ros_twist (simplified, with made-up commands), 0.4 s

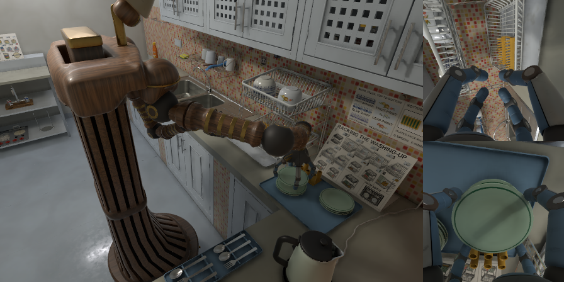R 690 -444 89, 1 1 -100, 62 79 2, 153, tips 0 -89 179, 86 -1 179, 0 84 179, -87 -1 179. L 543 -45 251, 95 3 -31, -22 -63 -75, 36, tips 0 28 179, 27 0 178, 0 -28 178, -28 0 179. Base. Camera -224 -1110 980, 44 72 -54, 85 -52 0

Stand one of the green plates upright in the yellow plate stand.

right_twist: {linear: {x: -0.003, y: 0.119, z: 0.090}, angular: {x: 0.38, y: -0.34, z: 0.06}}
right_gripper: {position: 0.138}
right_thumb: {thumb_x: 0.000, thumb_y: 0.000, thumb_z: 0.000}
right_index: {index_x: 0.000, index_y: 0.000, index_z: 0.000}
right_middle: {middle_x: 0.000, middle_y: 0.000, middle_z: 0.000}
right_ring: {ring_x: 0.000, ring_y: 0.000, ring_z: 0.000}
left_twist: {linear: {x: 0.000, y: 0.000, z: 0.000}, angular: {x: 0.00, y: 0.00, z: 0.00}}
left_gripper: {position: 0.036}
left_thumb: {thumb_x: 0.000, thumb_y: 0.000, thumb_z: 0.000}
left_index: {index_x: 0.000, index_y: 0.000, index_z: 0.000}
left_middle: {middle_x: 0.000, middle_y: 0.000, middle_z: 0.000}
left_ring: {ring_x: 0.000, ring_y: 0.000, ring_z: 0.000}
cmd_vel: {linear: {x: 0.000, y: 0.000}, angular: {z: 0.000}}
